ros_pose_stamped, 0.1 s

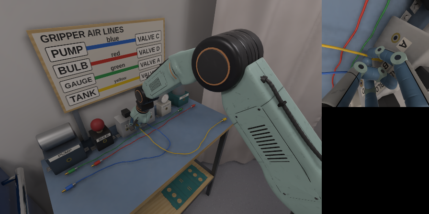R 611 -134 53, 42 -8 -90, 88 -19 43, 24, tips 0 28 101, 9 -13 140, -8 -14 141. Base. Camera 142 269 564, 51 -66 -55, -80 -60 -3
pose: {position: {x: 0.6105, y: -0.1342, z: 0.0530}, orientation: {x: 0.757, y: 0.614, z: 0.142, w: 0.170}}
gripper: {position: 0.0240}
thumb: {thumb_x: 0.0000, thumb_y: 0.0281, thumb_z: 0.1005}
index: {index_x: 0.0091, index_y: -0.0134, index_z: 0.1404}
middle: {middle_x: -0.0080, middle_y: -0.0136, middle_z: 0.1406}
base: {forward: 0.0000, left: 0.0000, turn_left: 0.000}

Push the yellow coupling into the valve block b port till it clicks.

pose: {position: {x: 0.6050, y: -0.1332, z: 0.0525}, orientation: {x: 0.756, y: 0.613, z: 0.146, w: 0.175}}
gripper: {position: 0.0081}
index: {index_x: -0.0035, index_y: 0.0000, index_z: 0.1401}
middle: {middle_x: 0.0043, middle_y: -0.0016, middle_z: 0.1395}
base: {forward: 0.0001, left: -0.0001, turn_left: 0.000}
